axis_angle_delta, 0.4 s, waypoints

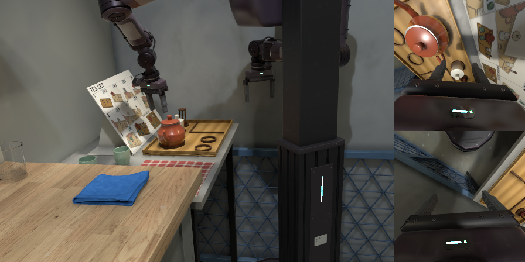R 421 -137 131, 0 0 -100, 0 100 0, 110. L 477 299 139, 8 -14 -99, 88 48 1, 63. Base. Camera -1028 701 515, 89 -33 -30, -37 -93 -7

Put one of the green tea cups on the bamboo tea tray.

right position: 0.0 0.0 0.0; rotation: -0.64 -0.77 0.00 0.1
left position: -6.3 7.5 -0.1; rotation: 0.71 0.50 -0.50 2.8; gripper: 6.9
base: 0.0 0.0 0.0
